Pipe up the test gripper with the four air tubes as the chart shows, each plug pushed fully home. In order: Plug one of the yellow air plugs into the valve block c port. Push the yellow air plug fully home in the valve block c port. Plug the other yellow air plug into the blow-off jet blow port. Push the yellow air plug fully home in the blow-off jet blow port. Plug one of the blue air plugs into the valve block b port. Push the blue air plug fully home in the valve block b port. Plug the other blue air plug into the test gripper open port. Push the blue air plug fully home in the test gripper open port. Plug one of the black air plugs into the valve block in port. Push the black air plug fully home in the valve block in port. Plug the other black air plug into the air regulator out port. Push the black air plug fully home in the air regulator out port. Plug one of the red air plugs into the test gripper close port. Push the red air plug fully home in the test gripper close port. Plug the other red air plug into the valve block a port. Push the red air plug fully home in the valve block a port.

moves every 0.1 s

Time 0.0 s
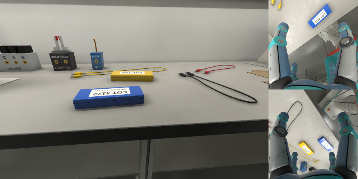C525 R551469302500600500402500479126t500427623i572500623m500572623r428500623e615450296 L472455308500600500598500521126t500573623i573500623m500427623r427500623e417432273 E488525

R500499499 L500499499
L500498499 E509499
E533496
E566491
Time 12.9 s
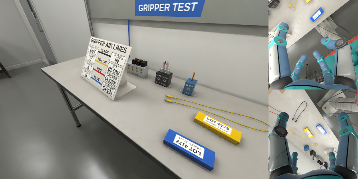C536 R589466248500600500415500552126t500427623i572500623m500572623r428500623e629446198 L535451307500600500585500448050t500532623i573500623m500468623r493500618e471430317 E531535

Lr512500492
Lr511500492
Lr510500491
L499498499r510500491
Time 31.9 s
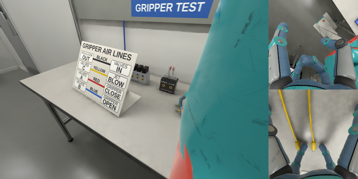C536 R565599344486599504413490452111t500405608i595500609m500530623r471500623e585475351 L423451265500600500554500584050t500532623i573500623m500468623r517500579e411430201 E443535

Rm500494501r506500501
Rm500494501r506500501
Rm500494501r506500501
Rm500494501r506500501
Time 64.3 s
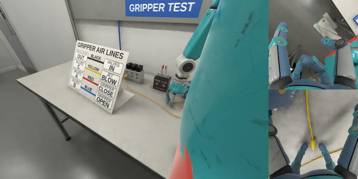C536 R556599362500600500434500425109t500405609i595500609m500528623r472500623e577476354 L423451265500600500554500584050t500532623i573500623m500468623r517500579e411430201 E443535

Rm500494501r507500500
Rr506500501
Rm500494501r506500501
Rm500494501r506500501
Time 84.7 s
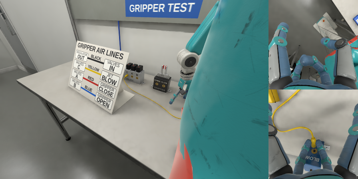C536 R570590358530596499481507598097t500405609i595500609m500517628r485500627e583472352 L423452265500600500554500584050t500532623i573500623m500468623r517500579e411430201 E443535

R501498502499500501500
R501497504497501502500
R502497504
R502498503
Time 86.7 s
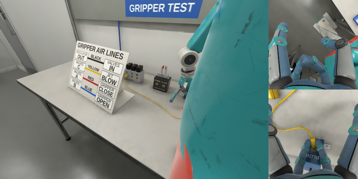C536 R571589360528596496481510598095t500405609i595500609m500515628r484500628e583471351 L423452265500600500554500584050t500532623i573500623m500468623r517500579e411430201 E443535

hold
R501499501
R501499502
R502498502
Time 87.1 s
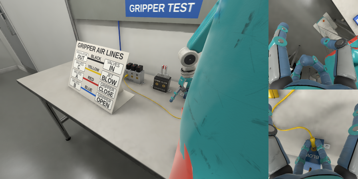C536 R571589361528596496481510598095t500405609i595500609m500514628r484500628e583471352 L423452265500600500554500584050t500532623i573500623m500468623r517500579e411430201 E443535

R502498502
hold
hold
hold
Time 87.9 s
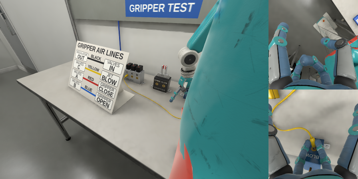C536 R571589360528596496481510598094t500405609i595500609m500514628r483500628e583471351 L423452265500600500554500584050t500532623i573500623m500468623r517500579e411430201 E443535

R499499497
hold
hold
R500498500500503500500
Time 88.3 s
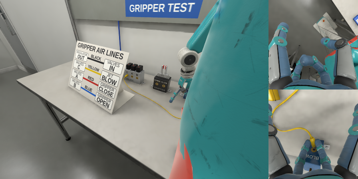C536 R571589360528596496481510598094t500405609i595500609m500514628r483500628e583471351 L423452265500600500554500584050t500532623i573500623m500468623r517500579e411430201 E443535

R500498501501506500500
R499498501501507500500
R499498501501507499500
R499498501501507499500
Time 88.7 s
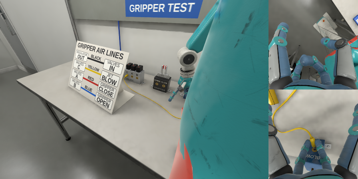C536 R570589360528596494491508599094t500405609i595500609m500514628r483500628e583471352 L423452265500600500554500584050t500532623i573500623m500468623r517500579e411430201 E443535

R500498501501507500500
hold
R501498501500501500500
hold
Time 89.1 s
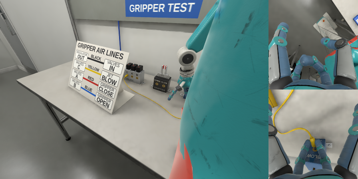C536 R570589361528596493497508600094t500405609i595500609m500514628r483500628e583471352 L423452265500600500554500584050t500532623i573500623m500468623r517500579e411430201 E443535

hold
hold
R501499500500501500500
hold
R501499501500501500500
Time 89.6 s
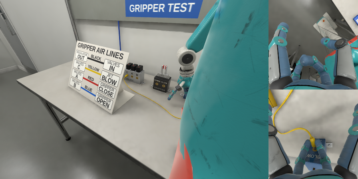C536 R570589361528596493498508600094t500405609i595500609m500514628r483500628e583472352 L423452265500600500554500584050t500532623i573500623m500468623r517500579e411430201 E443535

R501499502
hold
R501498501
hold
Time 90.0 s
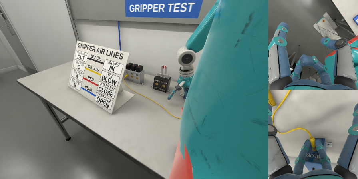C536 R571589361528596493499508600094t500405609i595500609m500514628r483500628e583472352 L423452265500600500554500584050t500532623i573500623m500468623r517500579e411430201 E443535

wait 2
R501498500
R502498501
R501499502
R501499502
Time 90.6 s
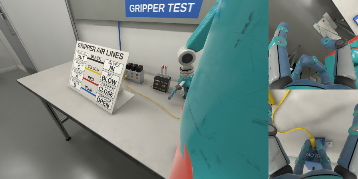C536 R571589362528596493499508600094t500405609i595500609m500514628r483500628e583472352 L423452265500600500554500584050t500532623i573500623m500468623r517500579e411430201 E443535

hold
R502498502
hold
hold
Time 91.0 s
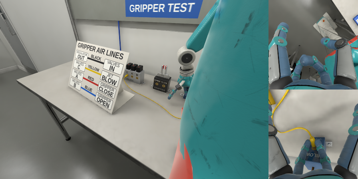C536 R571589362528596493499508600094t500405609i595500609m500513628r483500628e583472352 L423452265500600500554500584050t500532623i573500623m500468623r517500579e411430201 E443535

R501499501
hold
hold
R502498502
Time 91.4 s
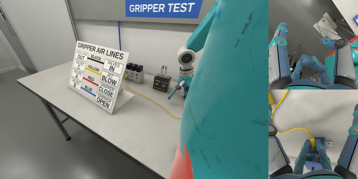C536 R571589362528596493499508600094t500405609i595500609m500513628r484500628e583472352 L423452265500600500554500584050t500532623i573500623m500468623r517500579e411430201 E443535

hold
R502498503
R503499503
hold
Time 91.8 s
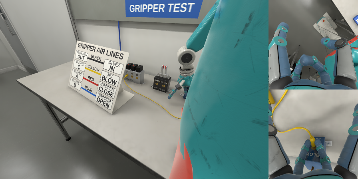C536 R571589363528596492499508600094t500405609i595500609m500513628r484500628e583472352 L423452265500600500554500584050t500532623i573500623m500468623r517500579e411430201 E443535

hold
hold
R502498501
R501498501
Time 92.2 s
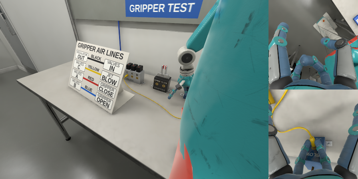C536 R571589363528596493499508600094t500405609i595500609m500513628r483500628e583472352 L423452265500600500554500584050t500532623i573500623m500468623r517500579e411430201 E443535

R501499500
R501499499
R501499499
hold
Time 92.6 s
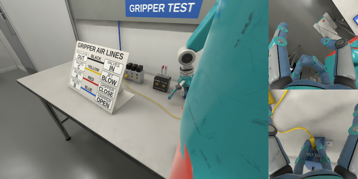C536 R571589362528596493499508600094t500405609i595500609m500513628r483500628e583472352 L423452265500600500554500584050t500532623i573500623m500468623r517500579e411430201 E443535

hold
Rm500506500r494500500
hold
Rm500506500r494500500
Rm500506500r494500499
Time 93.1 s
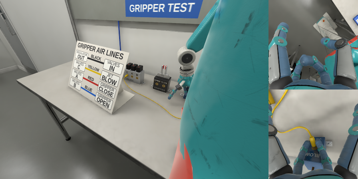C536 R571589362528596493499508600098t500405609i595500609m500518628r478500628e583472352 L423452265500600500554500584050t500532623i573500623m500468623r517500579e411430201 E443535

Rm500506500r495500499
Rm500506500
Rm500506499r499500498
Rm500506499
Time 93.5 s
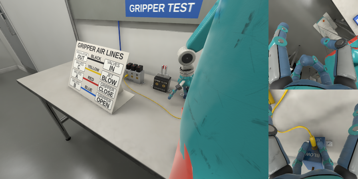C536 R571589362528596493499508600104t500405609i595500609m500523627r475500626e583472352 L423452265500600500554500584050t500532623i573500623m500468623r517500579e411430201 E443535

Rm500506499r501500498
Rm500506499r502500498
Rm500506499
Rm500506499
Rm500505499
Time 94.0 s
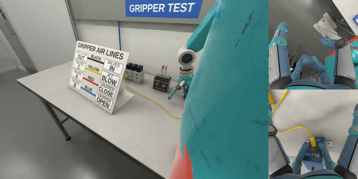C536 R571589362528596493498508600109t500405609i595500609m500528625r477500624e583472352 L423452265500600500554500584050t500532623i573500623m500468623r517500579e411430201 E443535

R501499498501497501500m500500498
R501500496502494503500m500495497
R501500494502493504500m500490497
R500500494502492504500m500494499
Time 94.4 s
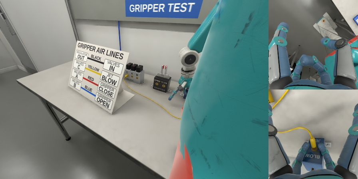C536 R571590361525597497491505599106t500405609i595500609m500525622r477500624e584471351 L423452265500600500554500584050t500532623i573500623m500468623r517500579e411430201 E443535

R499500494502492503500m500498501
R499501495502493503500
R499501495502493504500m500501501
R500500495502493504500e499497500
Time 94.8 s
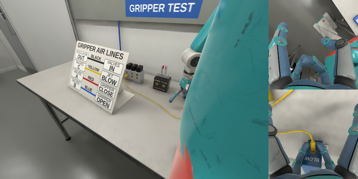C536 R571591359520598502480502598104t500405609i595500609m500523623r477500624e585470350 L423452265500600500554500584050t500532623i573500623m500468623r517500579e411430201 E443535

R500498497502495502500
R500498499
hold
hold
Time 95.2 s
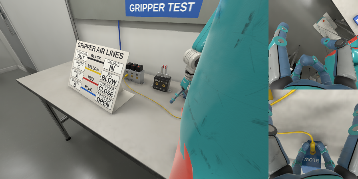C536 R570590359518598505475500597104t500405609i595500609m500523623r477500624e585469351 L423451265500600500554500584050t500532623i573500623m500468623r517500579e411430201 E443535

R500498498
R500498497
R500499496
R499499497
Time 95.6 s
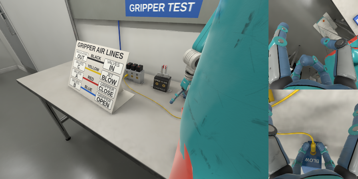C536 R570590358518598505475500597104t500405609i595500609m500523623r477500624e585469351 L423451265500600500555500584050t500532623i573500623m500468623r517500579e411430201 E443535

hold
hold
hold
Rm500494501r506500501
hold
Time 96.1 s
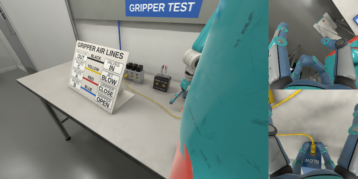C536 R570590357518598505475500597102t500405609i595500609m500521624r479500624e585469351 L423451265500600500554500584050t500532623i573500623m500468623r517500579e411430201 E443535

Rm500494501r506500501
Rm500494500r506500500
Rm500494500r506500500
Rm500494500r507500499
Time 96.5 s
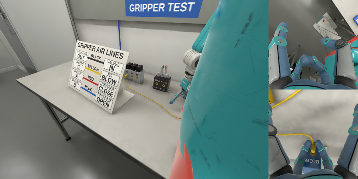C536 R570590357518598505475500597095t500405609i595500609m500514625r486500625e585469351 L423451265500600500554500584050t500532623i573500623m500468623r517500579e411430201 E443535

Rm500493499r508500499
Rm500493498r507500498
hold
Rm500496499
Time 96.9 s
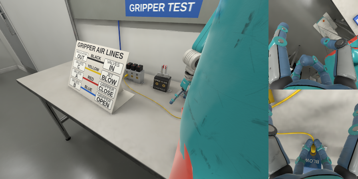C536 R570590357518598505475500597091t500405609i595500609m500510624r490500624e585469351 L423451265500600500554500584050t500532623i573500623m500468623r517500579e411430201 E443535

hold
Rr503500499
hold
hold
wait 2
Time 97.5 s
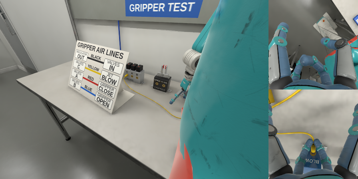C536 R570590357518598505475500597091t500405609i595500609m500510625r490500625e585469351 L423451265500600500554500584050t500532623i573500623m500468623r517500579e411430201 E443535

hold
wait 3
R501498500
R502497501
R503496501
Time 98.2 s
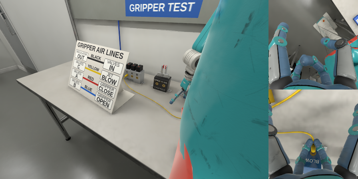C536 R570590357518598505475500597091t500405609i595500609m500510625r490500624e585469351 L423451265500600500554500584050t500532623i573500623m500468623r517500579e411430201 E443535

R503496502
R503497503
R503498503
R503498503
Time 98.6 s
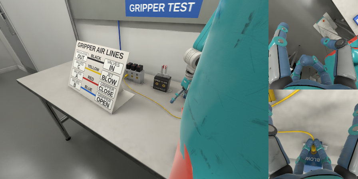C536 R571589358518598505475500597090t500405609i595500609m500509624r491500624e585468351 L423451265500600500554500584050t500532623i573500623m500468623r517500579e411430201 E443535

R503498504
hold
Rm500497498
Rm500496498
Rm500497499
hold
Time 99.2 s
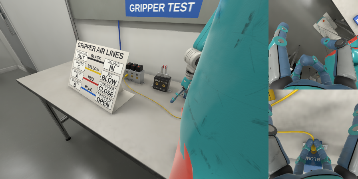C536 R571589358518598505475500597090t500405609i595500609m500509624r492500624e585468351 L423451265500600500554500584050t500532623i573500623m500468623r517500579e411430201 E443535

R504499504m500496498
R504499505m500494497
R504499505
R504498506m500492496
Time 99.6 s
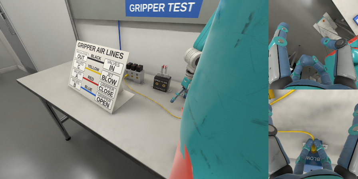C536 R571589359518598504475500597089t500405609i595500609m500509624r492500624e585468351 L423451265500600500554500584050t500532623i573500623m500468623r517500579e411430201 E443535

R505498506m500491494
R505498507m500490494r503500498
R506499508m500489494r504500498
R506499508m500488493r506500497
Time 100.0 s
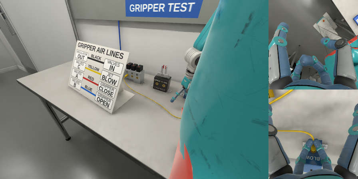C535 R572589360517598504475500597089t500405609i595500609m500508624r492500623e585468351 L423451265500600500554500584050t500532623i573500623m500468623r517500579e411430201 E443535

R507499508r507500497
Rm500488494r508500497
Rr509500497
hold
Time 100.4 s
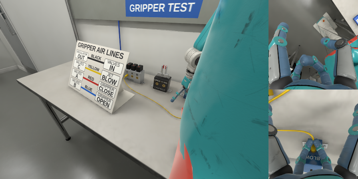C535 R572590360518598504475500597089t500405609i595500609m500508624r492500624e585468351 L423451265500600500554500584050t500532623i573500623m500468623r517500579e411430201 E443535

Rm500498499r502500499
Rm500497498r503500498
R505498506m500495497r503500497
R506498508m500494496r503500498
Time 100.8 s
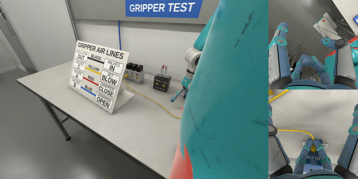C535 R572590361518598504475500597089t500405609i595500609m500508624r492500624e585468351 L423451265500600500554500584050t500532623i573500623m500468623r517500579e411430201 E443535

R507498508m500492495r502500499
R507498508m500491495r503500499
Rm500489495r504500499
Rm500490496r505500499
Rr507500499
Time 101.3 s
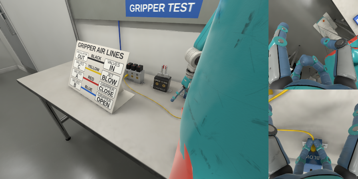C535 R572589361517598504475501597089t500405609i595500609m500508624r492500624e585468351 L423451265500600500554500584050t500532623i573500623m500468623r517500579e411430202 E443535

hold
Rm500489494r508500497
R506499505
R503499502
R501499500m500498498r501500498
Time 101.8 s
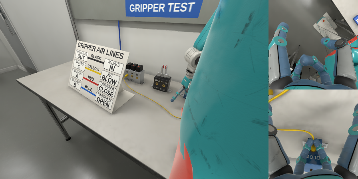C536 R572589360518598504475500597089t500405609i595500609m500508625r492500625e585468351 L423451265500600500554500584050t500532623i573500623m500468623r517500579e411430201 E443535

R499499499m500497497
R498499497
R498498496m500497499
Rm500497499
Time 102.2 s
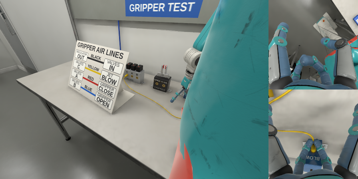C536 R571589359519598505475500597091t500405609i595500609m500510624r490500624e585468350 L423451265500600500554500584050t500532623i573500623m500468623r517500579e411430201 E443535

hold
R499499498r503500499
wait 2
Rm500506500r494500500
hold
Rm500506500r494500500
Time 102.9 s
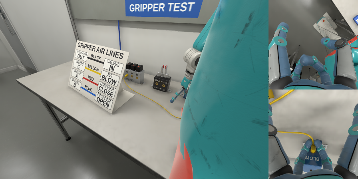C536 R571590359518598505475500597094t500405609i595500609m500513624r486500624e585469351 L423451265500600500554500584050t500532623i573500623m500468623r517500579e411430201 E443535

Rm500506500r494500500
Rm500506499r494500499
Rm500506499r494500499
Rm500506499r494500499
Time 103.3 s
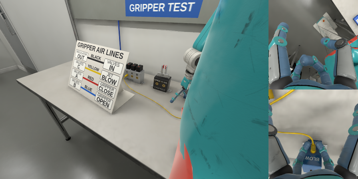C536 R571590359518598505475500597100t500405609i595500609m500519623r480500624e585469350 L423451265500600500554500584050t500532623i573500623m500468623r517500579e411430201 E443535

Rm500507500r493500500
Rm500507500r493500500
hold
hold
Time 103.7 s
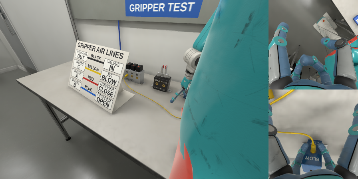C536 R571590359518598505475500597108t500405609i595500609m500527623r473500623e585469351 L423451265500600500554500584050t500532623i573500623m500468623r517500579e411430201 E443535

hold
R498489496501500501500m500501500
R496478494501501503500
R496471494502503504500
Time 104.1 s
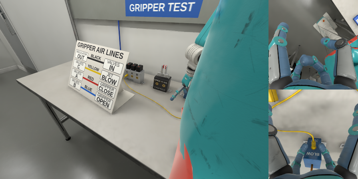C536 R570584357516599506477498597109t500405609i595500609m500528623r472500623e586465349 L423451265500600500554500584050t500532623i573500623m500468623r517500579e411430201 E443535

R496468496502507504500
R496468500501511503500
R494469504501514503500
R493470506500516503500
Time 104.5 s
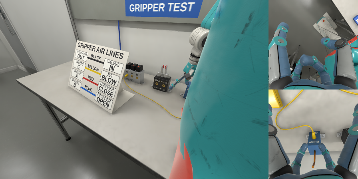C536 R567571358512599506494495600109t500405609i595500609m500528623r472500623e589453346 L423451265500600500554500584050t500532623i573500623m500468623r517500579e411430201 E443535

R492472507500516502500
R491473508500516502500
R491474509501516503500
R491475510501516503500
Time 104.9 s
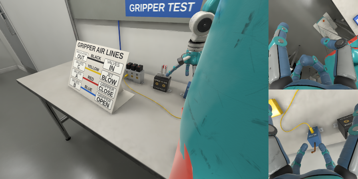C536 R563560362509599504518494598109t500405609i595500609m500528623r472500623e590445342 L423451265500600500554500584050t500532623i573500623m500468623r517500579e411430201 E443535

R491476510500516503500
R492478510500516502500
R491479510501516502500
R491480509500516502500
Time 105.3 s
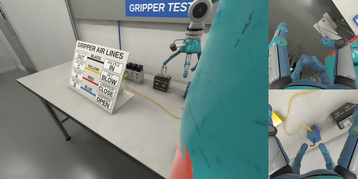C536 R559551366507600503542495591109t500405609i595500609m500528623r472500623e591440339 L423451265500600500554500584050t500532623i573500623m500468623r517500579e411430201 E443535

R492480510500515502500
R492481511500516501500
R492482511500516501500
R492483511500516501500
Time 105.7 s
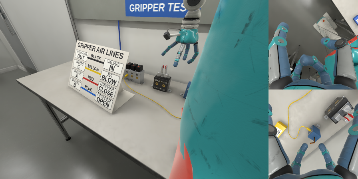C536 R555543371505600501562496578109t500405609i595500609m500528623r472500623e591438337 L423451265500600500554500584050t500532623i573500623m500468623r517500579e411430201 E443535

R492483512500516501500
R492483513500516502500
R492483513501516502500
R492484514501516501500
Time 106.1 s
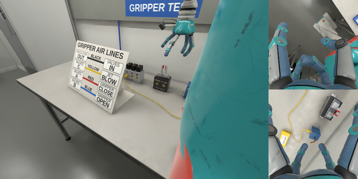C536 R551536377503600500580497560109t500405609i595500609m500528623r472500623e591438337 L423451265500600500554500584050t500532623i573500623m500468623r517500579e411430201 E443535

R491485514500516501500
R491487514500516501500
R491488515500516501500
R491489515500516502500
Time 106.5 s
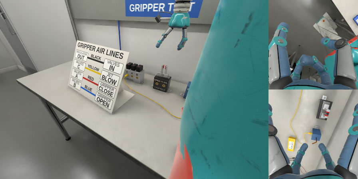C536 R547531383501600500592499539109t500405609i595500609m500528623r472500623e590440339 L423451265500600500554500584050t500532623i573500623m500468623r517500579e411430201 E443535

R492490514500515502500
R493492511501512501500
R495494507501508500500
R498496503500504500500
